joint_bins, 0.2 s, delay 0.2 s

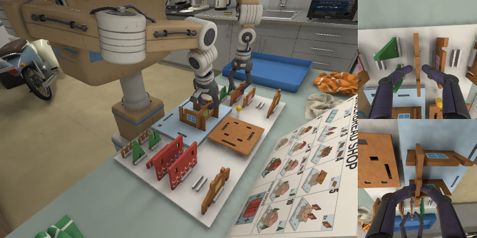R joints 83 -8 -98 73 -63 3 -8, 340 83 110, -9 33 -94, -100 0 9, 1, tips 0 -8 145, 0 10 146. L joints 98 45 -125 107 -60 -3 -31, 355 331 75, 0 -1 -100, 100 0 0, 20, tips 0 18 146, 0 -18 146. Torso joints 558. Base. Camera 654 -454 528, -52 60 -61, 78 62 -7

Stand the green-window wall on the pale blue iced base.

125 128 126 125 130 127 126 0 128 128 128 128 128 128 128 128 128 128 128 128 128 39 128 128 128 128 128 128 128 128 128 128
